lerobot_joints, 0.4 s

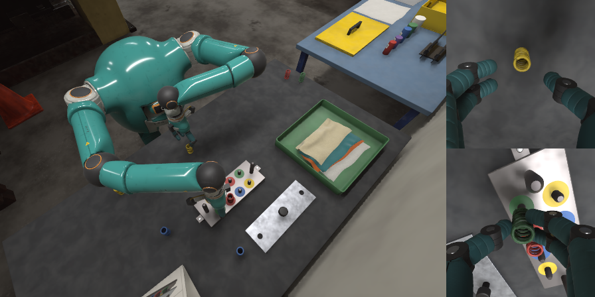R joints 118 39 -71 61 92 -97 -115, 628 -84 95, 0 0 -100, -95 30 0, 15, tips 0 -17 146, 12 13 146, -12 16 147. L joints 125 40 -74 121 -78 88 118, 339 -17 94, 1 0 -100, 99 17 1, 49, tips 0 34 145, 12 -33 146, -12 -33 146. Torso joints 379. Base. Camera 810 -165 777, -42 30 -86, 64 77 -5
{"right_j1.pos": 117.6, "right_j2.pos": 39.4, "right_j3.pos": -71.2, "right_j4.pos": 60.8, "right_j5.pos": 92.4, "right_j6.pos": -96.7, "right_j7.pos": -114.8, "right_grip.pos": 12, "right_thumb_x.pos": 0.0, "right_thumb_y.pos": -17.1, "right_thumb_z.pos": 145.7, "right_index_x.pos": 11.5, "right_index_y.pos": 13.2, "right_index_z.pos": 146.4, "right_middle_x.pos": -11.5, "right_middle_y.pos": 16.4, "right_middle_z.pos": 146.8, "left_j1.pos": 125.2, "left_j2.pos": 40.2, "left_j3.pos": -74.3, "left_j4.pos": 120.7, "left_j5.pos": -77.6, "left_j6.pos": 87.6, "left_j7.pos": 117.9, "left_grip.pos": 39, "left_thumb_x.pos": 0.0, "left_thumb_y.pos": 33.7, "left_thumb_z.pos": 145.2, "left_index_x.pos": 11.5, "left_index_y.pos": -32.7, "left_index_z.pos": 146.4, "left_middle_x.pos": -11.5, "left_middle_y.pos": -32.9, "left_middle_z.pos": 146.3, "t1.pos": 378.9, "forward.pos": 0.0, "left.pos": 0.0, "turn_left.pos": 0.0}

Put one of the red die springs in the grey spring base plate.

{"right_j1.pos": 117.2, "right_j2.pos": 39.2, "right_j3.pos": -71.2, "right_j4.pos": 60.7, "right_j5.pos": 92.1, "right_j6.pos": -96.3, "right_j7.pos": -114.8, "right_grip.pos": 0, "right_thumb_x.pos": 0.0, "right_thumb_y.pos": -8.2, "right_thumb_z.pos": 142.7, "right_index_x.pos": 11.5, "right_index_y.pos": 9.7, "right_index_z.pos": 145.1, "right_middle_x.pos": -11.5, "right_middle_y.pos": 6.6, "right_middle_z.pos": 143.0, "left_j1.pos": 123.6, "left_j2.pos": 40.5, "left_j3.pos": -75.5, "left_j4.pos": 120.7, "left_j5.pos": -79.7, "left_j6.pos": 86.8, "left_j7.pos": 117.1, "left_grip.pos": 39, "left_thumb_x.pos": 0.0, "left_thumb_y.pos": 33.2, "left_thumb_z.pos": 145.3, "left_index_x.pos": 11.5, "left_index_y.pos": -32.6, "left_index_z.pos": 146.4, "left_middle_x.pos": -11.5, "left_middle_y.pos": -32.5, "left_middle_z.pos": 146.4, "t1.pos": 378.9, "forward.pos": 0.0, "left.pos": 0.1, "turn_left.pos": 0.0}
